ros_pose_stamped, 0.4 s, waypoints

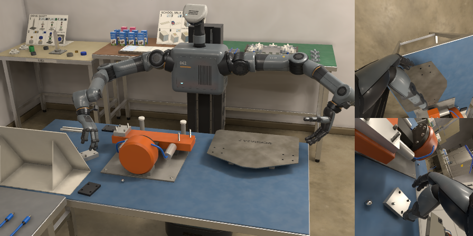R 623 -400 72, 28 -17 -94, 55 84 1, 74, tips 17 2 124, 28 92 125, 6 92 125, -13 40 67. L 437 580 160, 41 -88 -26, 11 -24 97, 96, tips 17 13 122, 29 -106 123, 6 -107 125, -18 -107 121. Base. Camera 2174 516 990, -87 -27 -41, -28 96 -3
right_pose: {position: {x: 0.6230, y: -0.4002, z: 0.0721}, orientation: {x: 0.283, y: 0.944, z: -0.042, w: 0.163}}
right_gripper: {position: 0.0741}
right_thumb: {thumb_x: 0.0166, thumb_y: 0.0016, thumb_z: 0.1238}
right_index: {index_x: 0.0277, index_y: 0.0923, index_z: 0.1247}
right_middle: {middle_x: 0.0056, middle_y: 0.0923, middle_z: 0.1249}
right_ring: {ring_x: -0.0131, ring_y: 0.0402, ring_z: 0.0665}
left_pose: {position: {x: 0.4367, y: 0.5797, z: 0.1597}, orientation: {x: 0.776, y: 0.170, z: 0.133, w: 0.593}}
left_gripper: {position: 0.0960}
left_thumb: {thumb_x: 0.0170, thumb_y: 0.0127, thumb_z: 0.1219}
left_index: {index_x: 0.0291, index_y: -0.1060, index_z: 0.1235}
left_middle: {middle_x: 0.0056, middle_y: -0.1070, middle_z: 0.1246}
left_ring: {ring_x: -0.0180, ring_y: -0.1070, ring_z: 0.1210}
base: {forward: 0.0000, left: 0.0000, turn_left: 0.000}

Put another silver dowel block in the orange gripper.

right_pose: {position: {x: 0.6235, y: -0.4059, z: 0.0166}, orientation: {x: 0.295, y: 0.941, z: -0.051, w: 0.157}}
right_gripper: {position: 0.0743}
right_thumb: {thumb_x: 0.0167, thumb_y: 0.0013, thumb_z: 0.1238}
right_index: {index_x: 0.0277, index_y: 0.0925, index_z: 0.1247}
right_middle: {middle_x: 0.0056, middle_y: 0.0922, middle_z: 0.1249}
right_ring: {ring_x: -0.0131, ring_y: 0.0402, ring_z: 0.0673}
left_pose: {position: {x: 0.4365, y: 0.5798, z: 0.1598}, orientation: {x: 0.775, y: 0.170, z: 0.133, w: 0.593}}
left_thumb: {thumb_x: 0.0168, thumb_y: 0.0126, thumb_z: 0.1220}
left_index: {index_x: 0.0291, index_y: -0.1059, index_z: 0.1235}
left_middle: {middle_x: 0.0056, middle_y: -0.1069, middle_z: 0.1246}
base: {forward: 0.0001, left: 0.0000, turn_left: 0.001}
